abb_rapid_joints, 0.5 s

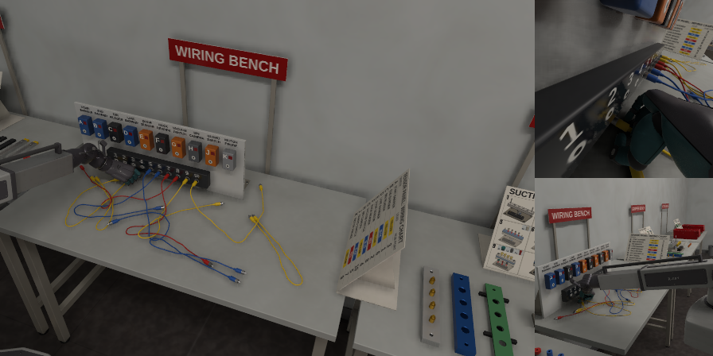R joints -11 77 213 -40 -50 103, 851 78 -3, 39 19 -90, 44 -90 0, 9, tips 18 28 104, 18 68 105, 6 36 87, -8 31 78, -18 32 70. Torso joints 680. Base. Camera -1 -1159 1047, 68 44 -58, 57 -82 6
MoveAbsJ [-11.3,76.7,212.8,-40.0,-49.6,103.0], vmax, fine, tool0;
g_MoveTo 9.3;
Set_thumb [17.5,27.8,104.2];
Set_index [17.7,67.9,104.7];
Set_middle [6.3,36.1,86.7];
Set_ring [-8.3,31.5,78.4];
Set_little [-18.4,32.2,70.5];
Set_torso [680.1];
Set_base [0.0,0.0,0.0];

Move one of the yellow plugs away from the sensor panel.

MoveAbsJ [-11.3,76.5,214.2,-40.0,-49.5,103.0], vmax, fine, tool0;
g_MoveTo 2.4;
Set_thumb [17.6,32.7,104.1];
Set_index [17.7,63.6,104.5];
Set_middle [6.2,35.9,86.7];
Set_ring [-8.4,31.2,77.6];
Set_little [-17.8,32.6,70.4];
Set_base [-0.1,0.0,0.0];
